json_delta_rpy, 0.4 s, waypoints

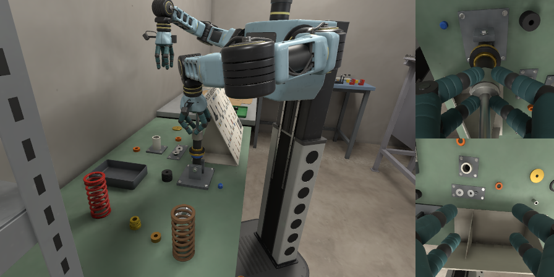R 378 -341 390, 0 0 -100, -39 -92 0, 57, tips 19 -36 131, 19 37 131, -19 37 131, -19 -37 131. L 328 4 215, -12 -18 -98, 83 -55 0, 6, tips 19 14 129, 19 -8 127, -19 -13 128, -19 13 128. Base. Camera 522 731 511, -29 -87 -40, -95 30 3

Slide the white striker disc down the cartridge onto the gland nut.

{"right": {"position": {"x": 0.3, "y": -0.2, "z": -0.1}, "thumb": {"thumb_x": 0.0, "thumb_y": -0.1, "thumb_z": 0.0}, "index": {"index_x": 0.0, "index_y": 0.3, "index_z": 0.0}, "middle": {"middle_x": 0.0, "middle_y": -0.2, "middle_z": 0.0}, "ring": {"ring_x": 0.0, "ring_y": 0.3, "ring_z": 0.0}}, "left": {"position": {"x": 0.1, "y": -0.1, "z": -0.9}, "rotation": {"roll": 0.1, "pitch": -0.1, "yaw": 0.0}, "grip": 0.46, "thumb": {"thumb_x": 0.0, "thumb_y": 20.2, "thumb_z": 2.0}, "index": {"index_x": 0.0, "index_y": -24.5, "index_z": 4.0}, "middle": {"middle_x": 0.0, "middle_y": -21.7, "middle_z": 2.8}, "ring": {"ring_x": 0.0, "ring_y": 22.3, "ring_z": 2.2}}, "base": {"forward": -0.1, "left": 0.0, "turn_left": 0.0}}
